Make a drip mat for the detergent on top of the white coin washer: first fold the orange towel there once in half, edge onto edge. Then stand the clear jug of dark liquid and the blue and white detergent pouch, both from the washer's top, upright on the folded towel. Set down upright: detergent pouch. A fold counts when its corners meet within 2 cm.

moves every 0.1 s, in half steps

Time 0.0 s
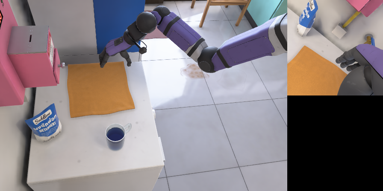C555 R488696425500600500401500486093t515490622i521603619m504605623r487605619l472601598e578663409

hold
R500504500
R500514500e500514500
R500528500e500528500
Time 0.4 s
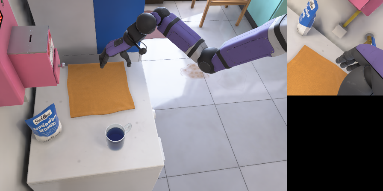C555 R488697425499600500401500486093t515490622i521603619m504605623r487605619l472601598e578664408

R500540500e500540500
R500550500e503546496
R500554498e505550497
R500552498e503548496
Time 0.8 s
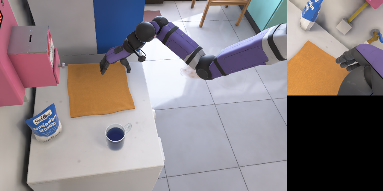C555 R488708425500600500401500486093t515490622i521603619m504605623r487605619l472601598e579673408

R500546500e502544498
R500540500e500542500
R500540500e500542502
R500540502e498542502
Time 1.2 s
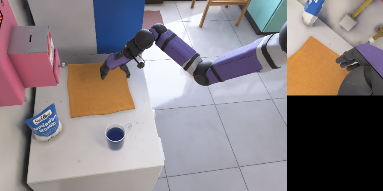C555 R488717425500600500401500486093t515490622i521603619m504605623r487605619l472601598e579682408

R500544500e500544500
R500544500e500544500
R500544500e500544500
R500544500e500544500
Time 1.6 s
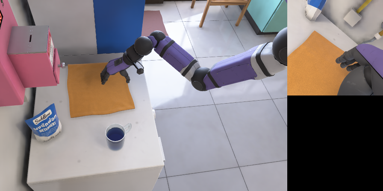C555 R488726425500600500401500486093t515490622i521603619m504605623r487605619l472601598e579691408

R500542500e500544500
R500538500e498542502
R500530500e493538507
R500516502
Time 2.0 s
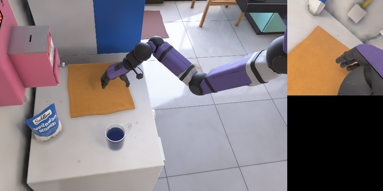C555 R488734425499600500401500486093t515490622i521603619m504605623r487605619l472601598e578700408

hold
hold
hold
hold
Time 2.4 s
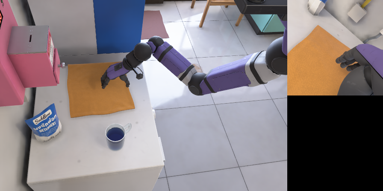C555 R488734425500600500401500486093t515490622i521603619m504605623r487605619l472601598e578701409

R496502497t500501500i500499500m500499500r500499500
R484506489500498500500t500509500i500492502m500491500r500491500l500494503
R469512479500496500500t500512500i500490503m500488500r500488500l500492504
R456516470500494500500t500511500m500488500r500489500l500493504
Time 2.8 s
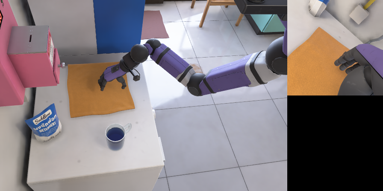C555 R483735422500600500401500484080t515500622i521595621m504595623r488595620l472595602e577700408

R449520465500494500500t500511500i500491502m500488500r500490500l501495503
R449524465500494500500t500511500i500490501m500488500r500489500l501493503
R453526468500496500500t500510500i500489501m500488500r500490500l501491503
R463530478500496500500t500507500i500487500m500488500r500489500l500490503
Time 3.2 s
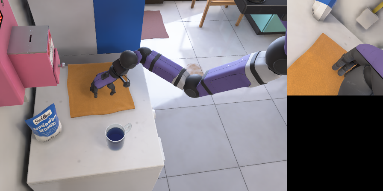C555 R473740415501600500402501480054t515512622i521583623m504580623r488582620l473586605e572699404

R472532483t500505500i500489500m500495500r500494500l500490503
R484534489t500505500i500496500m500496500r500495500l500492502
R490530490t500506500i500497500r500496500l500496501
R495518495t500500499i500496500m500497500l500498500
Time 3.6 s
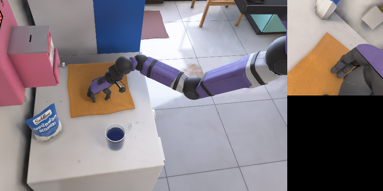C555 R470746413501600499402500479041t515519622i521575623m504575623r488575620l472577607e571699402

Rt501513497i500489499m500494499
R500502500t500501500i500501500m500500499
Rt500500501i500504500m500502500
hold
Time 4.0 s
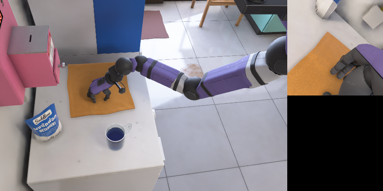C555 R470747413500600500402500480037t515521622i521573623m504574623r488574620l472576607e571699401

Rt500499500
R500508500
R500516500
R500520500
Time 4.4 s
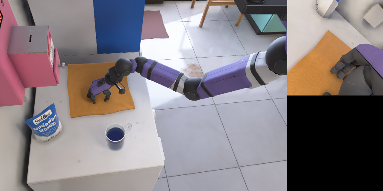C555 R470748413500600500402500480038t515521622i521574623m504574623r488574620l472576607e572700401

R500518500
hold
R504518499
Rt499504500i500499500m500501501r500495500l500495501
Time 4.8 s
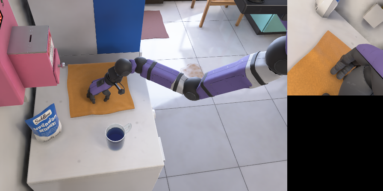C555 R469749413500600500402500480038t516519622i521573623m504572622r488574620l472576607e572699401

Rt500509499i500497500m500499500
Rt500514498i500495500m500498500
R507512497r500498499l500497500
R509506493t500506499r500497500l500497500
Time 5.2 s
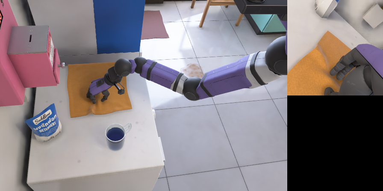C555 R469749413499600500402499480024t516531620i521570623m504570622r488569619l472570608e572700401

R509504483t500500501m500498501r500496500l500496500
R507502473t500497501r500496500l500497500
R504502462r500497500l500497500
R503504456m500499500r500498500
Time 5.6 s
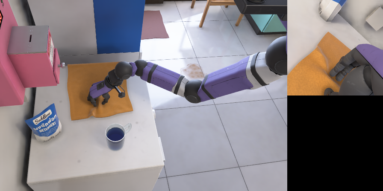C555 R470748409500600500402500480024t515529621i521568623m504568622r488565620l472567608e573701399

R502504454t500499501r500498500l500498500
R502504454t500499501
R504504454
R504504452
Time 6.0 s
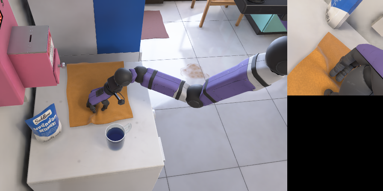C555 R470748399500600500402500480025t514528622i521568623m504567622r488563620l472565608e574703394

R502504452
R502504454
R503504458
R505504460
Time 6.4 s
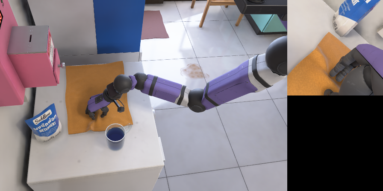C555 R470748390500600500402500480025t514528622i521568623m504567622r488563620l472565608e576704390

R503504472
hold
Rt501499500
R502504498500500500500
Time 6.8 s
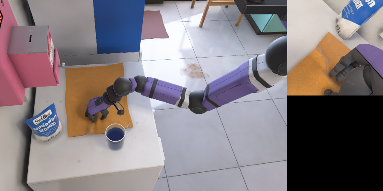C555 R470748387500600500402500480025t514527622i521567623m504567622r488563620l472565608e576705389

hold
Rl500499500
R502494498t501499500i500501500m500501500r500501500l500501500
R502480498t500496501i500504501m500505501r500507500l500507500
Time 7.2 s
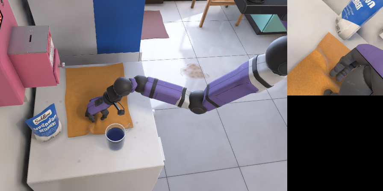C555 R470748387500600500402500480026t515527621i521568623m504568622r488563620l472565608e577705388

R500464500t500494500i500507500m500507500r500510500l500512499
R498454502t500494500m500506500r500510500l500511499
R498458502r500507500
R500468502l501501500
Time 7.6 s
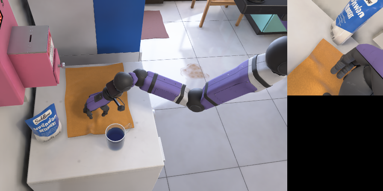C555 R470740387500600500402500480039t515521622i521574623m504574622r488574620l472577607e574704390

R500482500r500501500l501500500
hold
R500498500
hold
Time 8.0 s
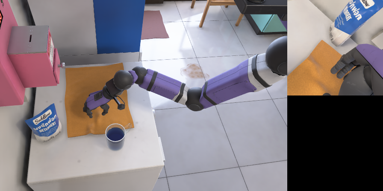C555 R470738387500600500402500480040t515520622i521575623m504575623r488576620l473577607e573703391

hold
B500496500
B500487500
R500500502 B501475500
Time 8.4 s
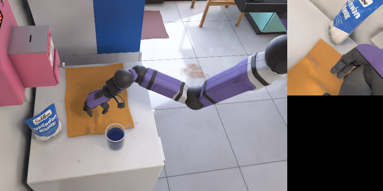C555 R470738390500600500402500480040t515520622i521575623m504575623r488576620l473577607e573703393

B502464500
B502453501
B502444501
B502437501
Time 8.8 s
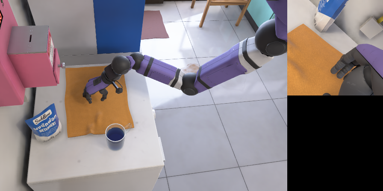C555 R466738410500600500402500479040t515520622i521575623m504575623r488576620l473577607e570703410

B502433500
B503431500
B503431500
B502432501
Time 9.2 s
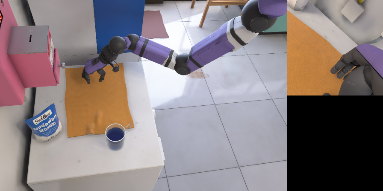C555 R462738434500600500402500479040t515520622i521575623m504575623r488576620l473577607e565703438

B502436501
B502443501
B502452500
B501462500
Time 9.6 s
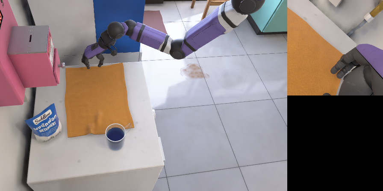C555 R457738460500600500402500479040t515520622i521575623m504575623r488576620l473577607e560703461

B501472500
B501484500
hold
hold
